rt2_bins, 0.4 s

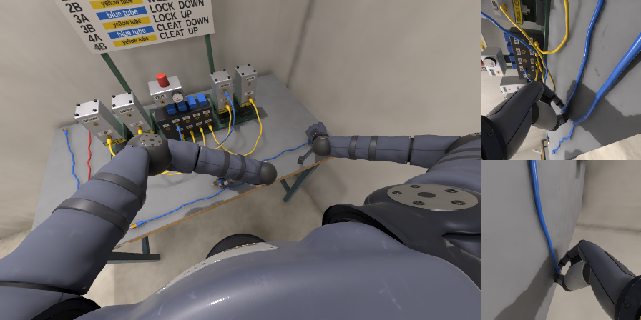R 466 -526 13, 8 -76 -65, 99 11 0, 1, tips 15 34 124, 17 56 125, 7 44 64, -10 42 57, -21 40 52. L 393 -23 15, -8 70 -71, -99 -11 0, 2, tips 15 -34 124, 16 -58 126, 7 -45 63, -10 -42 57, -22 -42 52. Base. Camera 115 -21 602, 50 -16 -85, -30 -95 0

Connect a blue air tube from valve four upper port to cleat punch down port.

0 127 136 154 134 129 139 254 128 129 127 128 127 128 128 128 128 128 128 128 128 129 128 129 127 156 126 129 114 255 128 128 128 128 127 128 128 128 128 128 128 128 128 128 128 128 128 128
